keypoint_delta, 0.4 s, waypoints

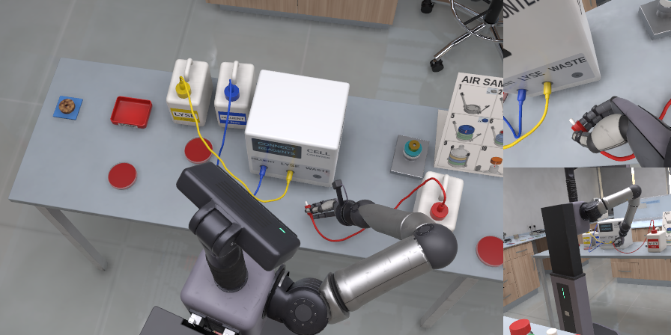R 69 1610 617, -90 43 4, 38 75 54, 10, tips 14 28 104, 17 50 106, 3 50 105, -10 45 102. Base. Camera 2538, -5 91 42, 100 6 0

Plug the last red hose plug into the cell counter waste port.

R513520490495468547485459527t500516494i500489496m500495498r500499500 B500500500
